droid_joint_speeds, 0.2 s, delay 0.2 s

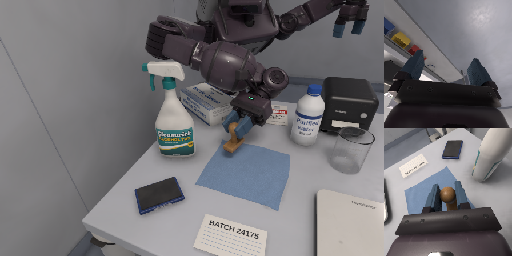R joints 142 75 -104 99 -134 108 122, 838 -377 92, 30 -85 -43, -94 -33 0, 30. L joints 82 119 -11 133 -58 92 -126, 552 316 195, 0 0 -100, 0 100 0, 94. Torso joints 22. Camera 1266 -631 422, -80 26 -55, 35 93 -7

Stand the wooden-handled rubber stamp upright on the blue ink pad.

[0.13, -0.28, -0.34, -0.89, 0.43, -0.01, 0.08, 1.00, -0.01, -0.01, 0.03, -0.01, 0.00, 0.02, 0.01, 0.00, -0.005]
